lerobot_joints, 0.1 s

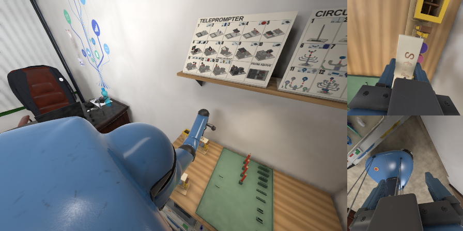R joints 0 -33 141 0 -108 0, 227 -215 848, 0 0 -100, 0 -100 0, 94. L joints 33 45 62 0 -107 77, 582 545 937, 1 1 -100, 94 34 1, 45. Torso joints 667. Base. Head 60 35. Camera 74 77 1610, 41 71 -57, 87 -50 0
{"right_j1.pos": -0.3, "right_j2.pos": -32.9, "right_j3.pos": 141.3, "right_j4.pos": 0.0, "right_j5.pos": -108.5, "right_j6.pos": 0.3, "right_grip.pos": 100, "left_j1.pos": 33.2, "left_j2.pos": 45.3, "left_j3.pos": 62.0, "left_j4.pos": 0.0, "left_j5.pos": -106.7, "left_j6.pos": 76.8, "left_grip.pos": 48, "t1.pos": 666.7, "forward.pos": 0.0, "left.pos": 0.0, "turn_left.pos": 0.0, "pan.pos": 60.1, "tilt.pos": 35.0}

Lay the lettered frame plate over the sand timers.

{"right_j1.pos": -0.1, "right_j2.pos": -32.9, "right_j3.pos": 141.3, "right_j4.pos": 0.0, "right_j5.pos": -108.5, "right_j6.pos": 0.1, "right_grip.pos": 100, "left_j1.pos": 33.9, "left_j2.pos": 47.0, "left_j3.pos": 57.1, "left_j4.pos": 0.0, "left_j5.pos": -104.0, "left_j6.pos": 76.0, "left_grip.pos": 37, "t1.pos": 666.7, "forward.pos": 0.0, "left.pos": 0.0, "turn_left.pos": 0.0, "pan.pos": 60.1, "tilt.pos": 35.0}
